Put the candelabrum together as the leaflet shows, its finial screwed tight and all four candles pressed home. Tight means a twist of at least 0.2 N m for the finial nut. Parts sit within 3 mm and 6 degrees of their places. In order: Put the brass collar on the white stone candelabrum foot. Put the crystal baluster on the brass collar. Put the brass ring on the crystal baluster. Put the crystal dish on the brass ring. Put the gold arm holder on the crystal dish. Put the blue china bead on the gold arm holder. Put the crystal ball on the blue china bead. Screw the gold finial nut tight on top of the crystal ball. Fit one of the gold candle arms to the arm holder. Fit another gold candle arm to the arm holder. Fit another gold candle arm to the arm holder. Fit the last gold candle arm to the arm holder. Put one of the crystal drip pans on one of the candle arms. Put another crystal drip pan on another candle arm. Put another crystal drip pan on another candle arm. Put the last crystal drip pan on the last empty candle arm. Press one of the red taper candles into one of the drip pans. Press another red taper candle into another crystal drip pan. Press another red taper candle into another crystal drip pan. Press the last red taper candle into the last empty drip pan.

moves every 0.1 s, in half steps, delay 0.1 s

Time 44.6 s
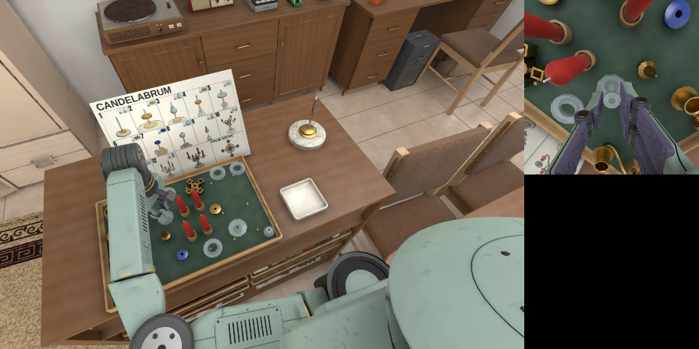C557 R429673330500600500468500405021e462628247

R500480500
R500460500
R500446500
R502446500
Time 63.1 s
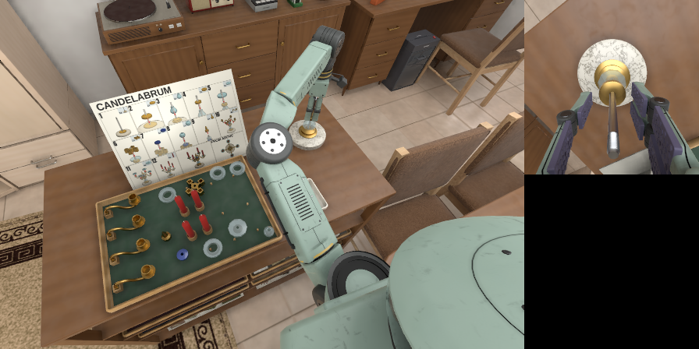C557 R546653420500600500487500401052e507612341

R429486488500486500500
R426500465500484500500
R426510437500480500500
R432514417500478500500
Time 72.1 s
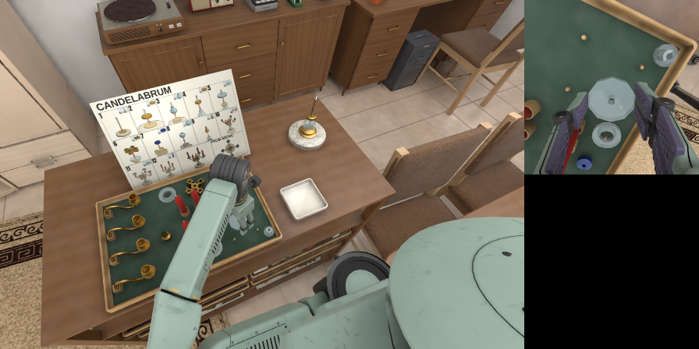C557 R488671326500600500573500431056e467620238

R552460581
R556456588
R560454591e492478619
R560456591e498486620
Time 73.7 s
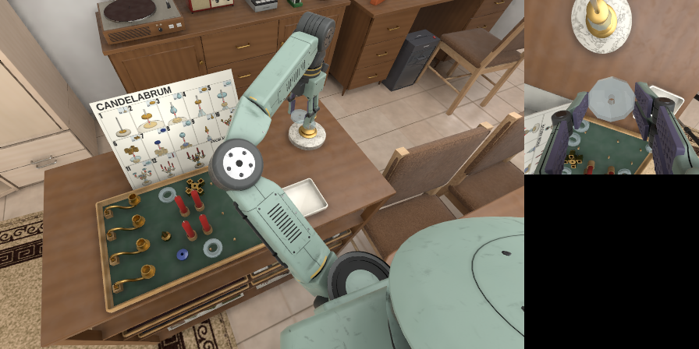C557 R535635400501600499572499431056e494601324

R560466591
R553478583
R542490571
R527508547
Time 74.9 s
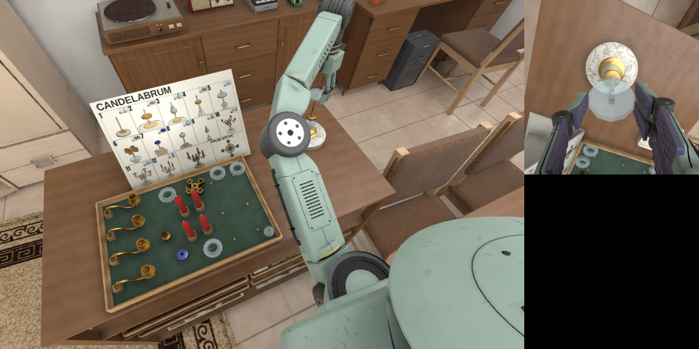C557 R548637420500600500572500431056e514605341

hold
R500516500
R500536500
R500556500
R500566500
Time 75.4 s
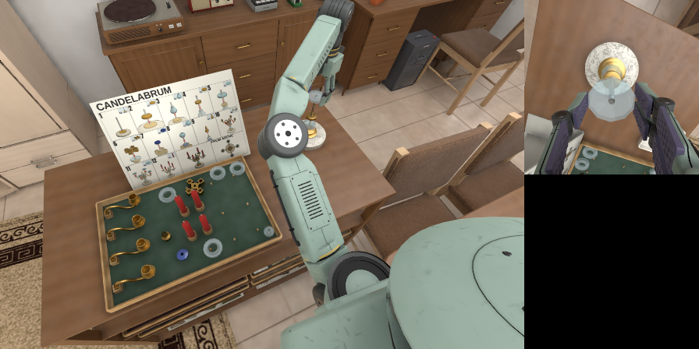C557 R548642420500600501573500431056e511607341

R498568500
R500562500
R500546500
R500528500
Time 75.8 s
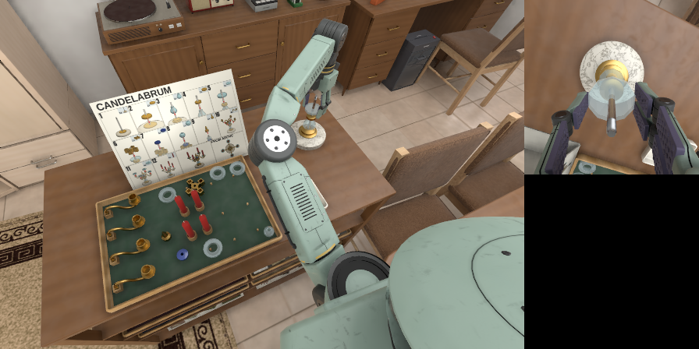C557 R548655420500600500572500431056e506612341

R500512500
R500506500500500500515
R500502500500500500514
hold
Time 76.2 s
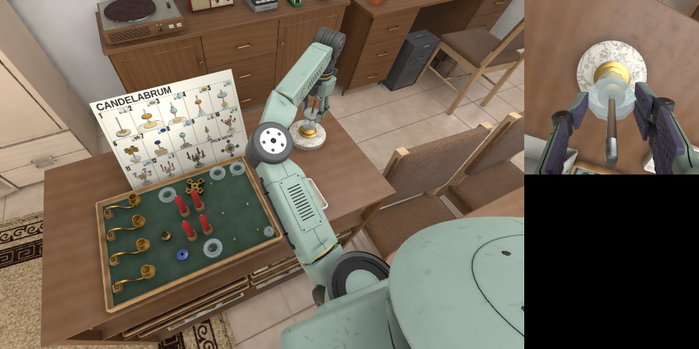C557 R548658420500600500573500431058e506613341

hold
hold
hold
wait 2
R500476500
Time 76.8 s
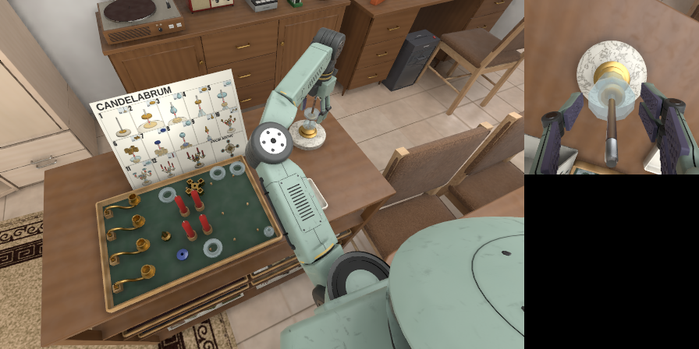C557 R548658420500600500572500431070e506613341

R497454497
R482448488
R462462477
R436478463
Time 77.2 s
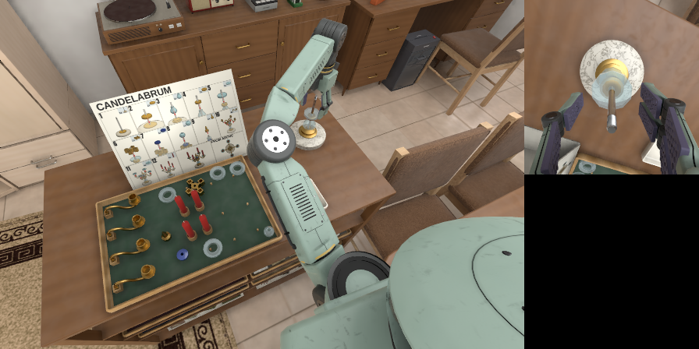C557 R545650418500600501572500431070e505609338

R419492451500498500504
R408504445
R406512442
R406516442
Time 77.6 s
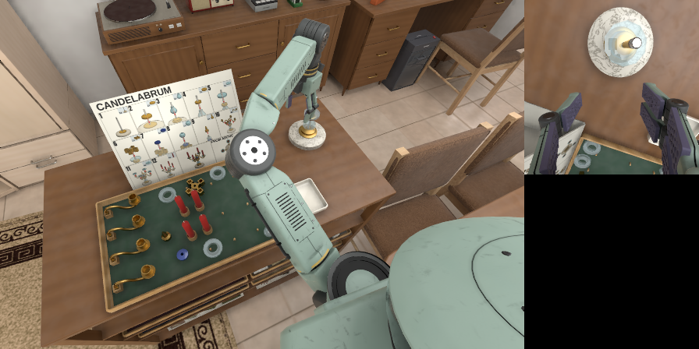C557 R529648408500600501573501432074e490608326

R406518442
R408518445
R404520442498498500500
R406518442
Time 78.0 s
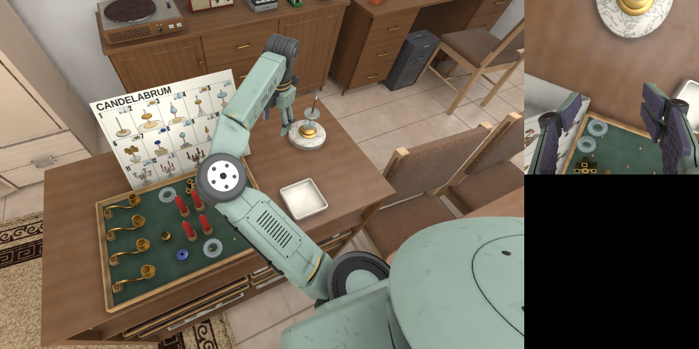C557 R510652396500600501573501432074e477610311

R404518442
R406518442
R408520443498498502504
R408520443
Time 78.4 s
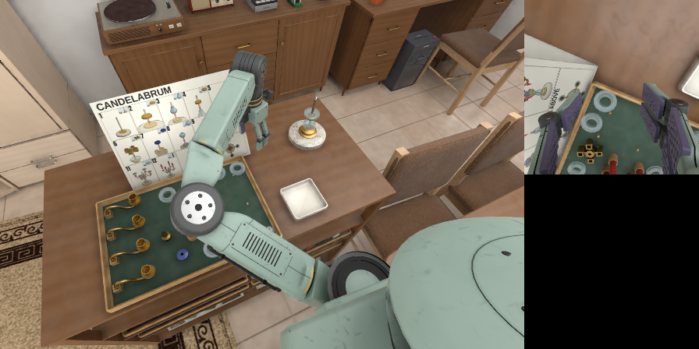C557 R490656384500600501574500432074e468613295

R408518445
R408518445500498500500
R406520442
R408522443
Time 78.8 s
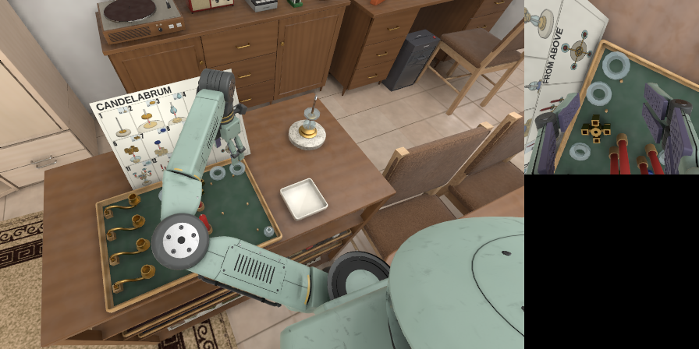C557 R471660372500600501575500433078e464617281

R412526446
R417534451498500500503
R424538455
R448540468500498502497
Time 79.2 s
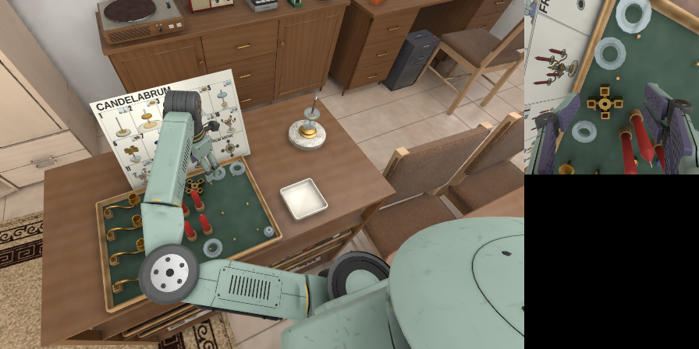C557 R453666361501600500575500433081e461622271

R473536484
R493522496
R498508500
hold
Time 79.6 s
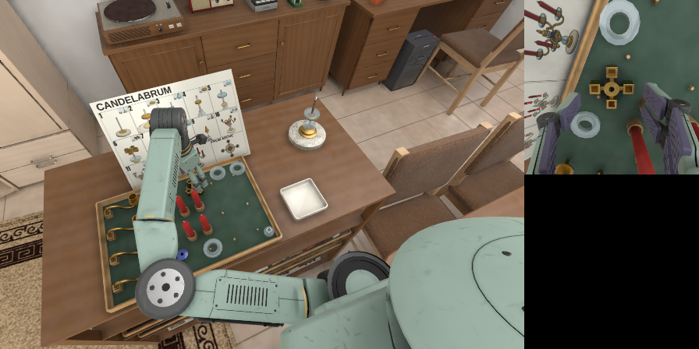C557 R448672358500600500575500434076e460624269

hold
hold
hold
R502526500
R500548500
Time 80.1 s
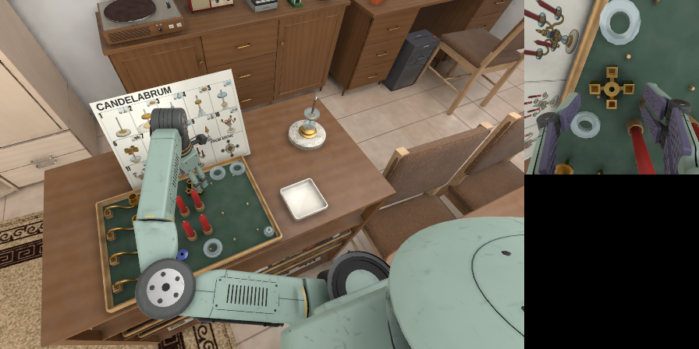C557 R448673358499600500575501434076e460625269

R500556500
R500546500
R500528500
R500512500
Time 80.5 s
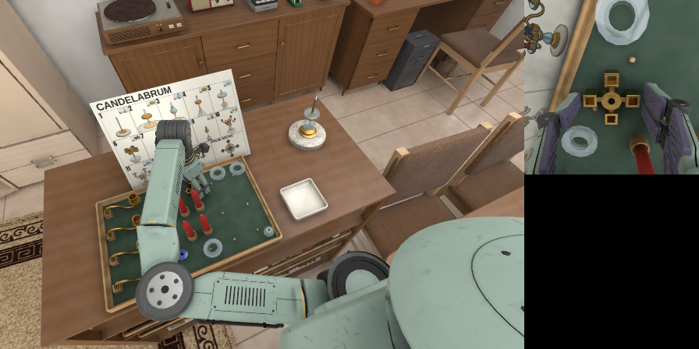C557 R448683358500600500575500434076e459630268

R500504500
hold
hold
R500500500500500500487
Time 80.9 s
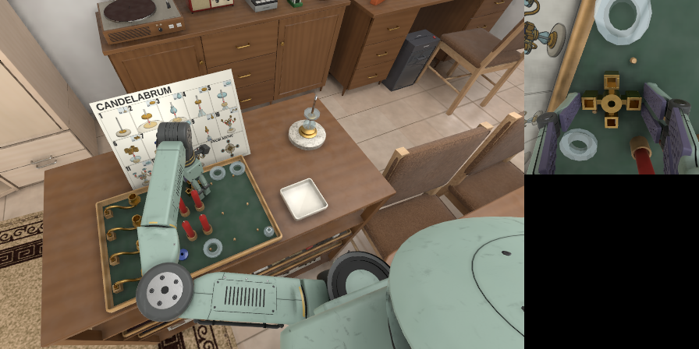C557 R448683358500600500575501434076e459630268

hold
hold
hold
hold
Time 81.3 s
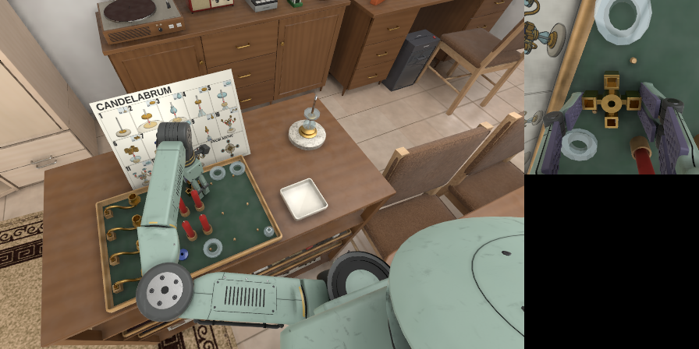C557 R448683358500600500575501434068e459630268

R500500500500500500494
R500488500
R500470500
R500450500
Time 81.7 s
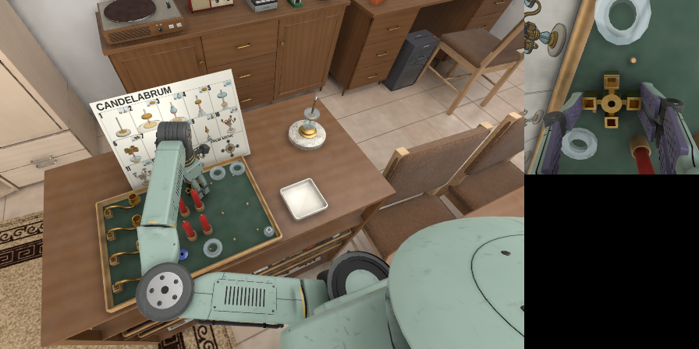C557 R448681358500600500575501434068e459629268

R500440500
R500450500
hold
hold
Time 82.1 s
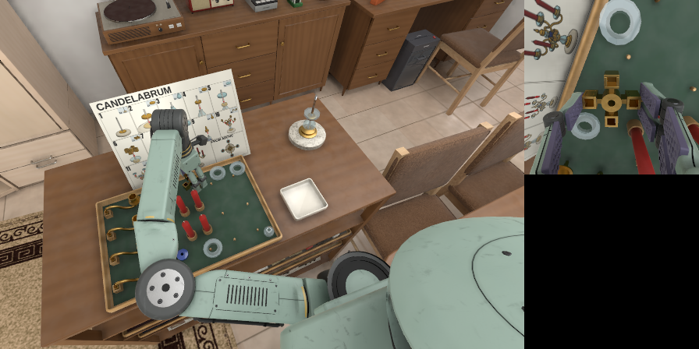C557 R448672358500600500575501434068e460624269

hold
R500498500
R511492506
R529484517500502500500
R552474532500504500500
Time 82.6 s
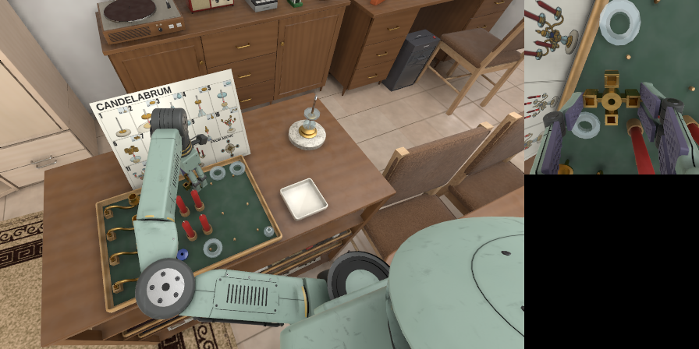C557 R449671358500600500575501434068e461624270

R570464544500508500500
R581458549500508500500
R585456552500508498500
R587456552500510498500
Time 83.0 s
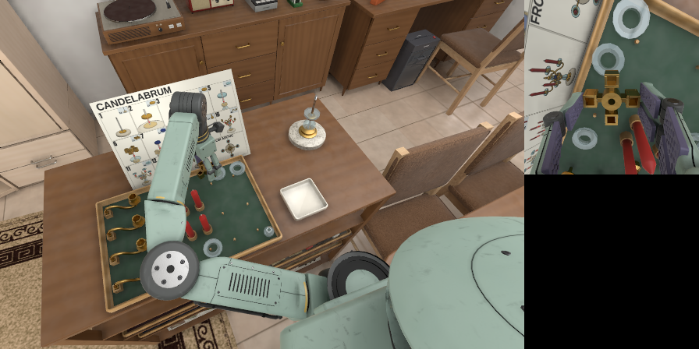C557 R464664368500600500572501430068e463619280

R585458552500512500500
R586458554500512500500
R588456554500512500500
R587458552500512498500
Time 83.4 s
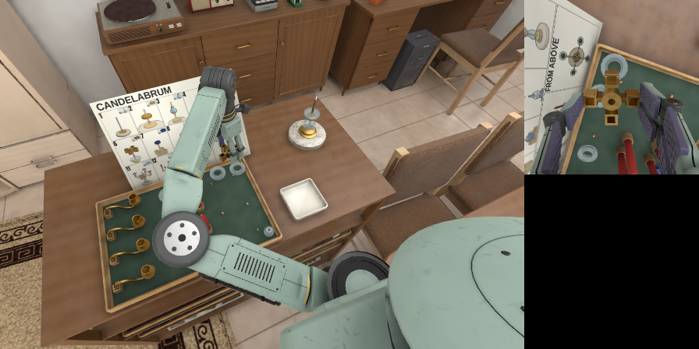C557 R481655379500600500566500425068e468613293

R589456552500514498500
R586456554500514500500
R586456554500514500500
R587458552502512500500
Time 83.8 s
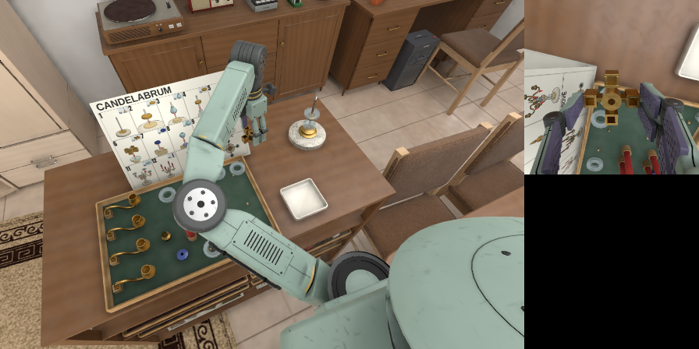C557 R499647390500600499558499419068e476609308

R587458552502512498500
R587456552502512498500
R585458552500512500500
R585458552500512500500
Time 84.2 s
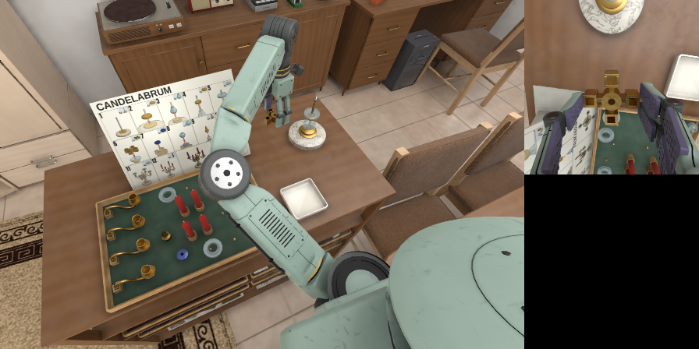C557 R517638401501600500551499414068e489605322

R586458554502512500500
R587462552502510500500
R589466552502508500500
R579476548502506500500
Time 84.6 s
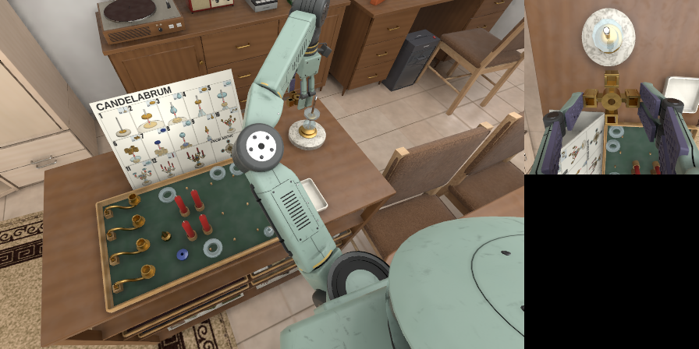C557 R535630412501600499544499410068e507602336

R567492541502506500500
R547506529
R521516515
R505518505
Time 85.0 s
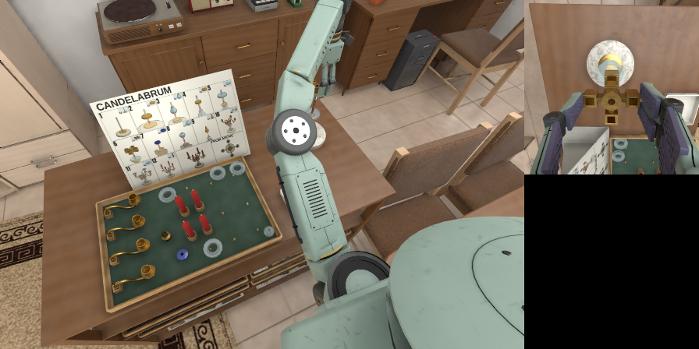C557 R548629420501600500541500409068e518604342

R498518500
R500516500
R500516500
R500512500
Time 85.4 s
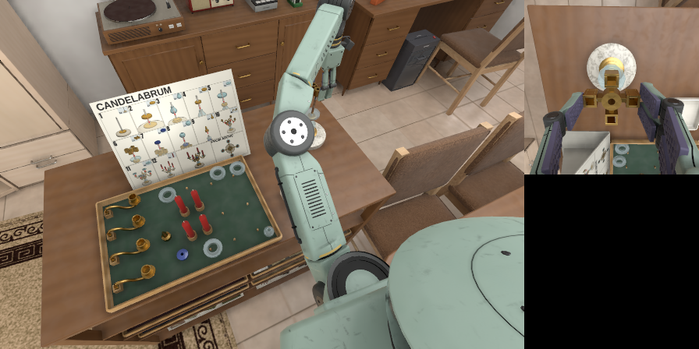C557 R548633420501600500541500409068e516605342

hold
hold
hold
R500514500
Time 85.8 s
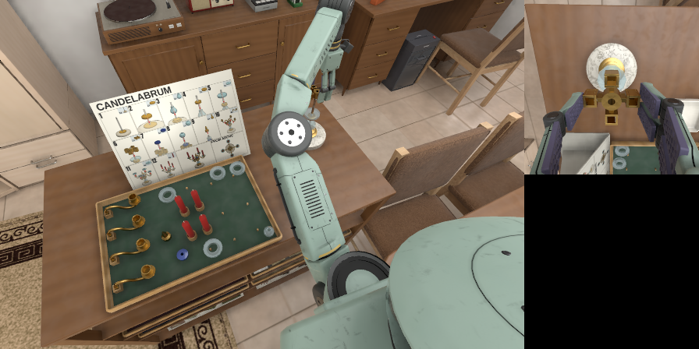C557 R548634420501600500541500409068e515605342

R500530500
R500548500
R500556500
R500574500
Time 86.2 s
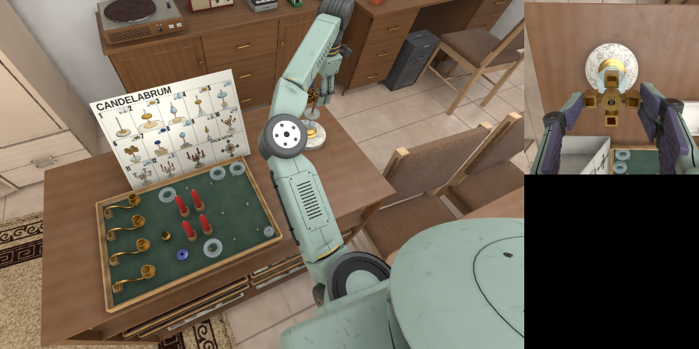C557 R548643420501600501541500409068e511609342

R500554500
R500534500
R500520500
R500510500
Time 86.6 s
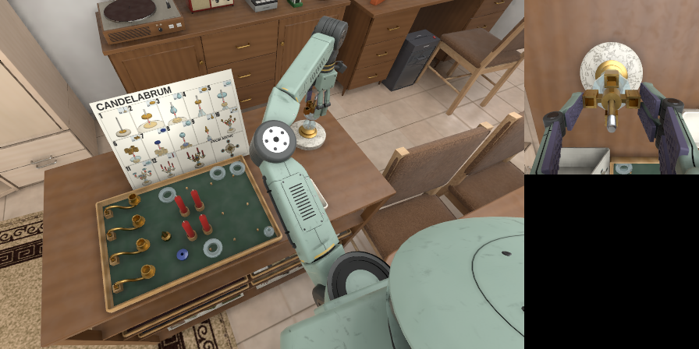C557 R548652420501600500541500409068e507613342

R500504500500500500514
R500500500500500500513
hold
hold
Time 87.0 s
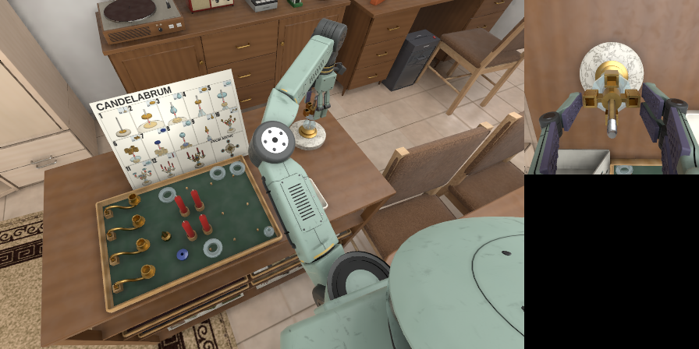C557 R548652420501600500541500409080e507613342

hold
hold
R495480495500502500500
R487462485
R465458462500502500503
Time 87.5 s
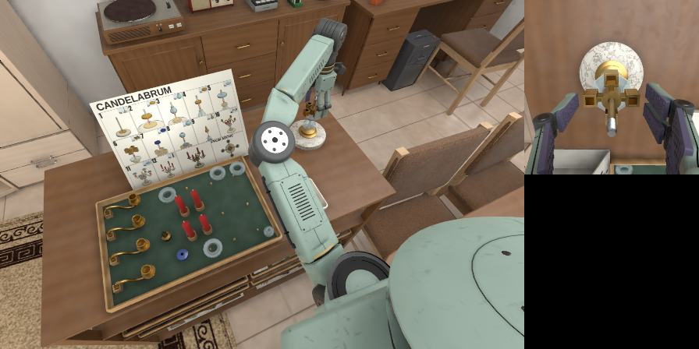C557 R547650419501600500541500409081e507611341

R446468439500504500496
R431482423498506500500
R426490416498506500490
R425498414498508500500e420490417
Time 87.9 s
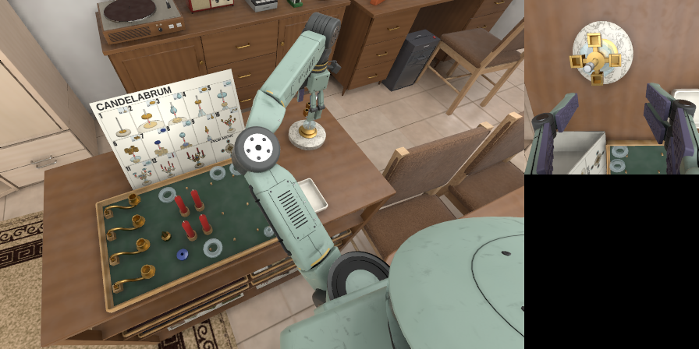C557 R536644406501600500538500407076e492608328

R423500411498508502497
R423502411498508502500
R425504414498508500497
R423506411498510500500
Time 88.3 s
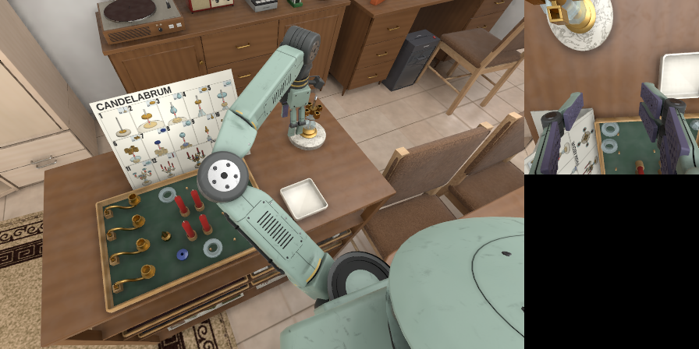C557 R521644388500600501533501405070e477607309

R421504411498510500497
R423504411498510500500
R423506411498510500496
R421506411498510500500
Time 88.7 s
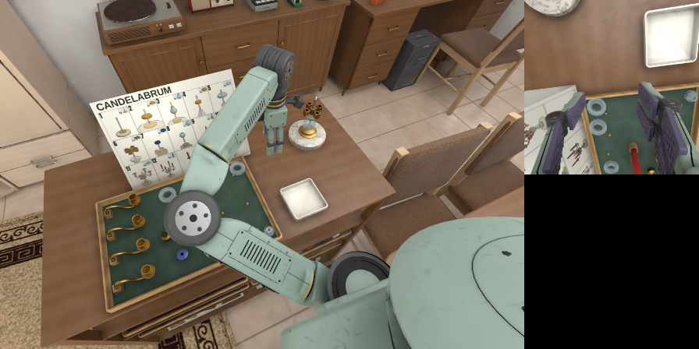C557 R505645370500600501526501403064e467612289

R424504416498510500496
R423504413498510502500e487502393
R423504411498510502497e496496390
R425502412498510500500e503494392
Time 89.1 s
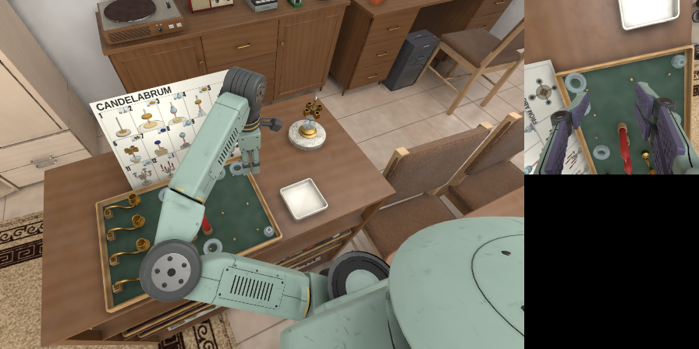C557 R490646352500600501519501402057e464614268

R423504411498510500497e509498393
R424504416498510500500e513504403
R423504413498510502497e522498402
R424504416500508500500e524502411
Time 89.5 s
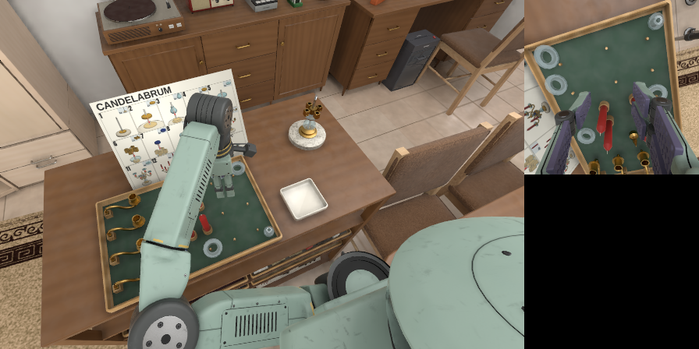C557 R474646334501600501512500401051e466614246

R425504414500508500500e527504414
R423508413498508500500e527510422
R426512416498506502496e536494428
R428518419500506502500e533502434
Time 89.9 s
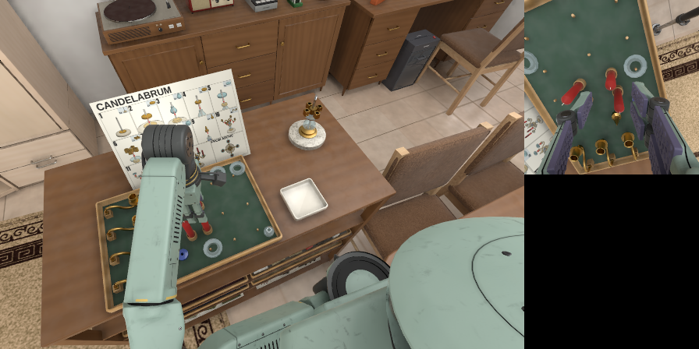C557 R458648316501600500506500400048e473615229

R436524427500504502500e524514446
R452542446e524506458
R475558472498502502500e519500471
R492574490e506516481
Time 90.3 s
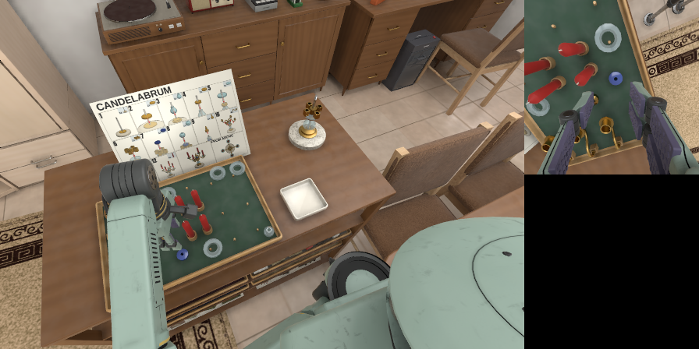C557 R447655302500600500503500400045e478617220

R498586498e495536485
R500580500e495536487
R500556500
R500528500
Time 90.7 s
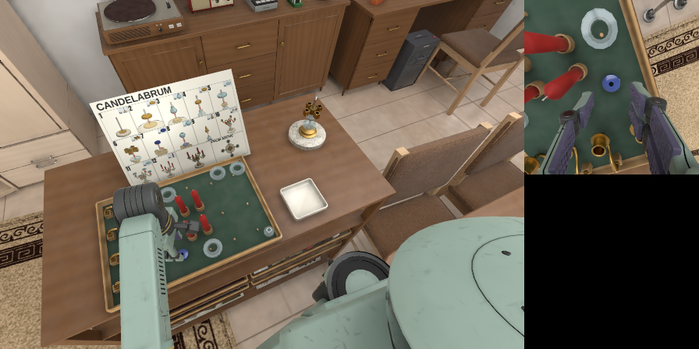C557 R446671302500600500503500400045e477623218

hold
hold
hold
hold
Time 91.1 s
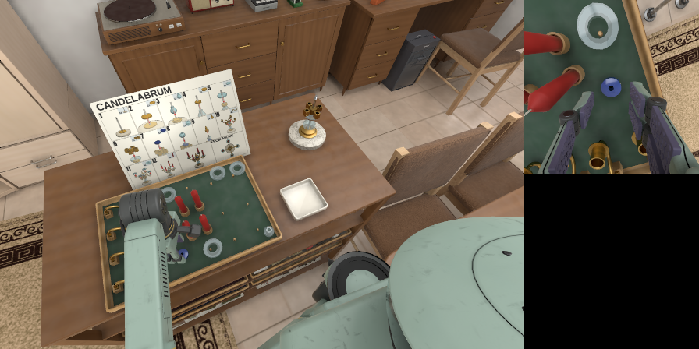C557 R446673302500600500503500400045e477624218

R500524502
R500548502
R500556500
R500544500
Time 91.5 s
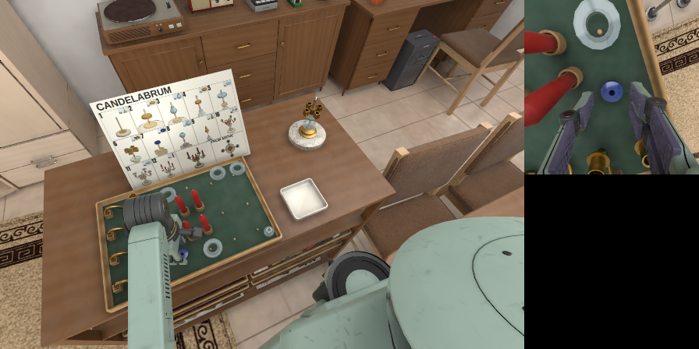C557 R446680302500600500503500400045e476627217

R502528500
R500512500
hold
hold
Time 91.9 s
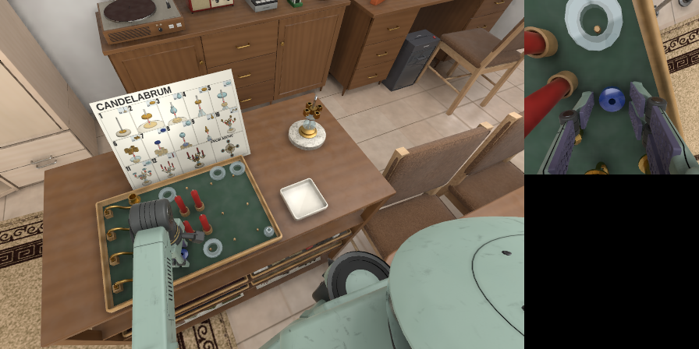C557 R446684302500600500503500400045e476629217

R500500500500500500482
hold
hold
hold
hold
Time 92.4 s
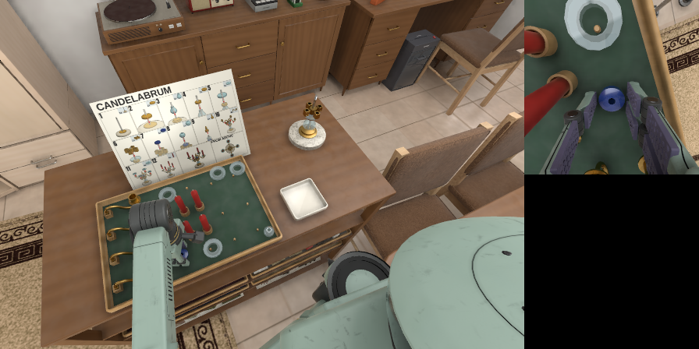C557 R446684302500600500503500400031e476629217

hold
R500498500
R500480500500500500495
R500460500
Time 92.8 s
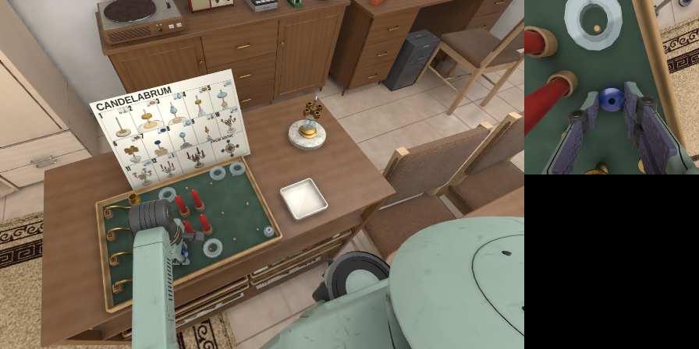C557 R446684302500600500503500400030e476628217

R500446500
R500448500
R502464500
hold
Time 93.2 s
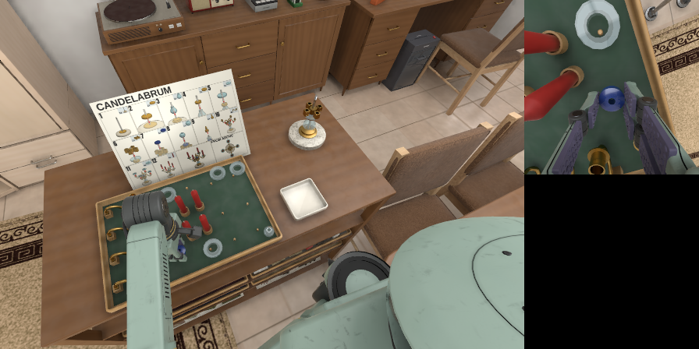C557 R446673302500600500503500400030e477624218

hold
hold
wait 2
R498500500
hold
